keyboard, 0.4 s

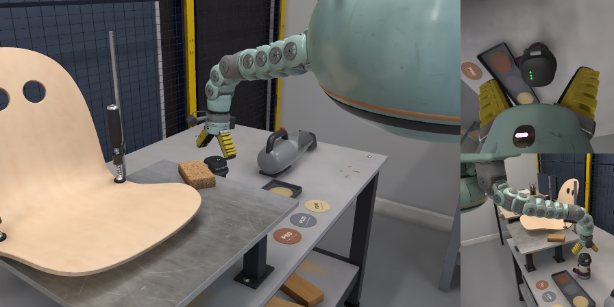R -41 462 1159, -7 100 -6, -67 0 74, 87. Camera 631, 0 37 93, 100 -1 0

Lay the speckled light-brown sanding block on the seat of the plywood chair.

> d1 r11
